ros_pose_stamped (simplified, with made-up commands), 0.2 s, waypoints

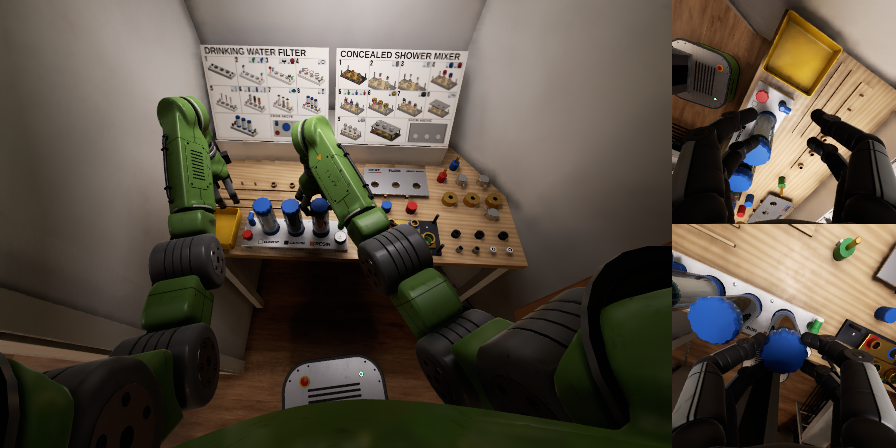R 562 -13 182, 0 0 -100, 27 -96 0, 36, tips 19 -26 146, 18 26 146, -18 26 146, -18 -27 146. L 611 245 216, 0 0 -100, 94 33 0, 58, tips 19 37 147, 18 -37 146, -18 -37 147, -18 36 146. Base. Camera 102 -7 846, 51 -6 -86, -12 -99 0
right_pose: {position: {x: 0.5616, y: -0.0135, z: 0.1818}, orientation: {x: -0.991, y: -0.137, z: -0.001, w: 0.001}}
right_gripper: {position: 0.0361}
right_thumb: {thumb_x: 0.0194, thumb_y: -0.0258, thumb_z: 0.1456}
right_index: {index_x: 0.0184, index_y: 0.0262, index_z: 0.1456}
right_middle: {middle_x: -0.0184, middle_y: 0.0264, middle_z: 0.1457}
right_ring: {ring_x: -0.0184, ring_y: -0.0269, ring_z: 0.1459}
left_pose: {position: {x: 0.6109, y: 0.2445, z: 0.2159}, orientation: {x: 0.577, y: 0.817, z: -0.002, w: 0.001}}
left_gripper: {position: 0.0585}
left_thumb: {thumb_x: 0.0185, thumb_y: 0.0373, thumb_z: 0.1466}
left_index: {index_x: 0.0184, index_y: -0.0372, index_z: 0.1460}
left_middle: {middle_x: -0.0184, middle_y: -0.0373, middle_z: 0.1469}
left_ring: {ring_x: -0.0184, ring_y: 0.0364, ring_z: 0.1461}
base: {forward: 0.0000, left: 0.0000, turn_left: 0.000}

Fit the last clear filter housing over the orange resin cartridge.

right_pose: {position: {x: 0.5627, y: -0.0136, z: 0.1789}, orientation: {x: -0.990, y: -0.138, z: -0.002, w: 0.000}}
right_gripper: {position: 0.0215}
right_thumb: {thumb_x: 0.0178, thumb_y: -0.0059, thumb_z: 0.1378}
right_index: {index_x: 0.0204, index_y: -0.0028, index_z: 0.1346}
right_middle: {middle_x: -0.0164, middle_y: -0.0036, middle_z: 0.1337}
right_ring: {ring_x: -0.0164, ring_y: 0.0041, ring_z: 0.1339}
left_pose: {position: {x: 0.6110, y: 0.2447, z: 0.2159}, orientation: {x: 0.577, y: 0.817, z: -0.001, w: 0.001}}
left_gripper: {position: 0.0586}
left_thumb: {thumb_x: 0.0184, thumb_y: 0.0376, thumb_z: 0.1468}
left_index: {index_x: 0.0184, index_y: -0.0379, index_z: 0.1461}
left_middle: {middle_x: -0.0184, middle_y: -0.0372, middle_z: 0.1469}
left_ring: {ring_x: -0.0184, ring_y: 0.0366, ring_z: 0.1461}
base: {forward: 0.0000, left: -0.0001, turn_left: 0.000}
